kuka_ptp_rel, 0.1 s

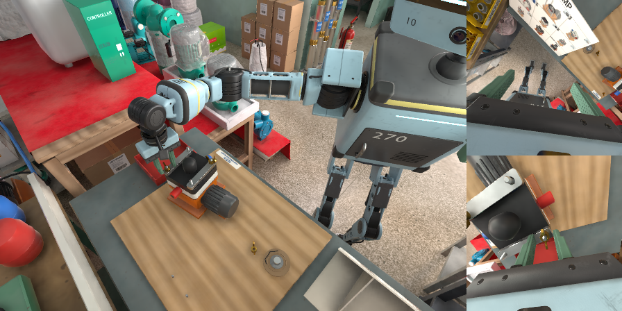R joints 93 86 -57 68 84 -102 -76, 376 -710 187, 0 0 -100, 84 -55 0, 35. L joints 150 0 -81 59 121 -115 69, 432 -20 479, 0 0 -100, 0 -100 0, 110. Torso joints 447. Base. Camera 782 -348 772, -64 -22 -74, -28 96 -3

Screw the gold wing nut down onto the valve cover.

R: PTP_REL {A1 -0.02, A2 0.11, A3 0.00, A4 0.19, A5 0.07, A6 0.01, A7 0.06}
R: GRIP(2.6)
L: PTP_REL {A1 0.02, A2 0.11, A3 0.03, A4 0.18, A5 0.04, A6 0.02, A7 0.09}
